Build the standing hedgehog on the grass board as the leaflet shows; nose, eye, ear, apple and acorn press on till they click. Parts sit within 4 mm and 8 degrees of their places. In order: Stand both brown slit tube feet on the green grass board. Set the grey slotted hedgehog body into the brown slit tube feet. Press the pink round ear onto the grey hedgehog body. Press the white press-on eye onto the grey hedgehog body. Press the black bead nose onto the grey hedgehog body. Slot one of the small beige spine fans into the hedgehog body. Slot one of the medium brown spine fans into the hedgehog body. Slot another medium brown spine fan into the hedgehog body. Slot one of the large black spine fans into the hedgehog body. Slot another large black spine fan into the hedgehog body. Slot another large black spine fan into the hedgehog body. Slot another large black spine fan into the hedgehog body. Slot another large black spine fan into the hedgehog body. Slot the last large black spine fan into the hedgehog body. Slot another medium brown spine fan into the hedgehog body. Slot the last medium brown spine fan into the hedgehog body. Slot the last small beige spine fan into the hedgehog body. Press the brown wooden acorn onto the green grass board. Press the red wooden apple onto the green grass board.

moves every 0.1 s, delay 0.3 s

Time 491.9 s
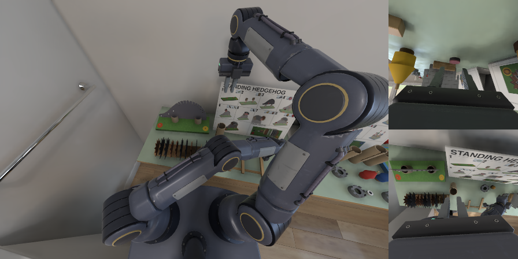C555 R536589365500600500600500501016e557536290 L633663326577562512485500599042e521594294 E500554

hold
L499499499500500499460
L499499499500500499460
L499499499500500500460
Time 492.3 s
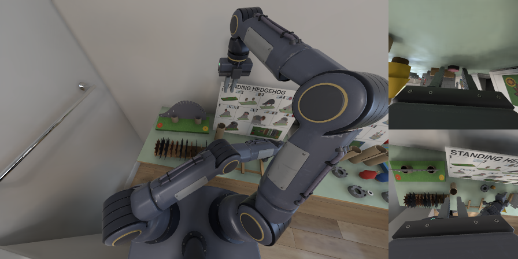C555 R535589365500600500600500501016e557536290 L634668326577562512485500599042e522599294 E500554

hold
L499499499500500500470
hold
hold
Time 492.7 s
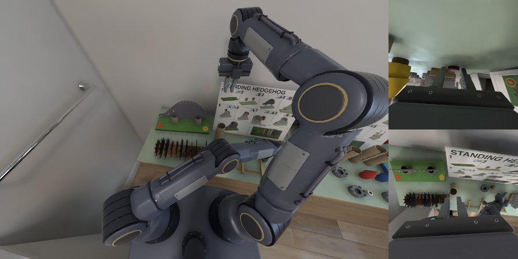C555 R535589365500600500600500501016e557536290 L634668326578562512485500599029e521599294 E500554

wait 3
L499486499
L496473500502500501500
L485464503505502503500e489463501
L471465506509505506500e481454505
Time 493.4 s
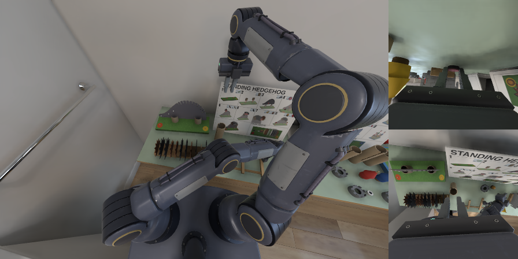C555 R535589365500600500600500501016e557536290 L634667326578562512485500599026e521599294 E500554

L459465510514507508500
L450469512517509511500
L446471511517510512500
L444470512518510512500
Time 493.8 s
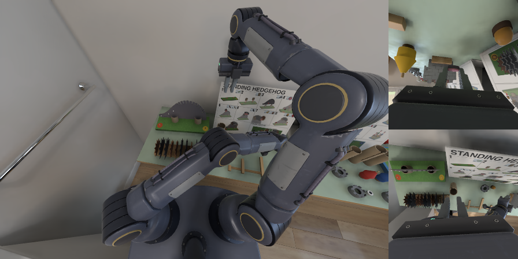C555 R535589365500600500600500501016e557536290 L626653328575565515490489599026e517584295 E500554

L444472513518509512500
L444474514518509512500
L442477514517510513500
L441481514517510514500
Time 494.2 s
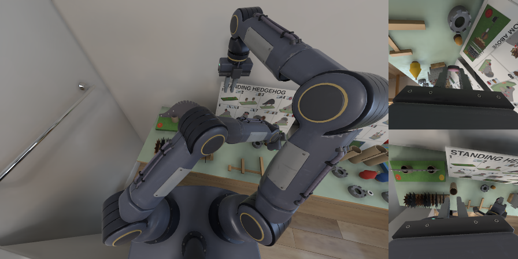C555 R536589365500600500600500501016e557536290 L603640334566571523508463592026e503561293 E500554

L448488511514509512500
L458493508511507510500
L469497506508505507500
L478499504505504505500
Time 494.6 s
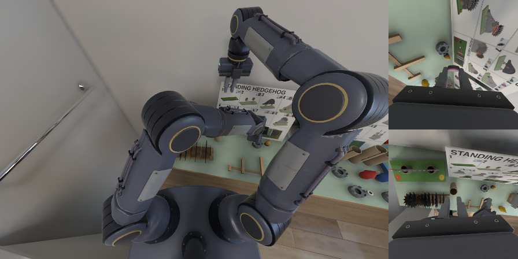C555 R536589365500600500600500501016e557536290 L578631340557576533529444578026e489546287 E500554

L477501504505504506500e487495502
L469501506507505508500
L455499509510508511500
L445498511511510513500
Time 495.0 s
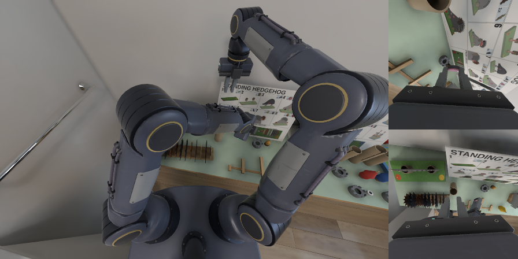C555 R536589366500600500600500501016e557536290 L566630342552577537541440569026e482541285 E500554

L446499511510509513500
L453500509509508512500
L468500506506506509500
L479500504504504506500
